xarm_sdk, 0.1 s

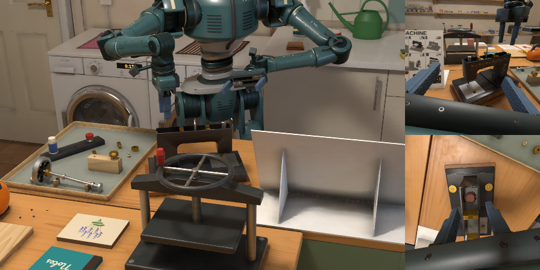R 529 -364 236, 0 0 -100, -100 2 0, 46. L 414 -74 229, 76 -64 -6, -64 -74 -21, 110. Base. Camera 2088 -742 888, -87 27 -42, 31 95 -3
right.set_servo_cartesian([529.2, -364.0, 236.0, 179.8, -0.3, -90.9])
right.set_gripper_position(358)
left.set_servo_cartesian([413.7, -73.8, 229.4, -105.9, -77.3, -114.6])
left.set_gripper_position(847)
base.move(0.0, 0.0, 0.0)

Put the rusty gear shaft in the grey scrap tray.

right.set_servo_cartesian([531.5, -354.7, 234.9, 179.9, 0.1, -89.7])
left.set_servo_cartesian([413.6, -73.9, 229.4, -106.2, -77.4, -114.3])
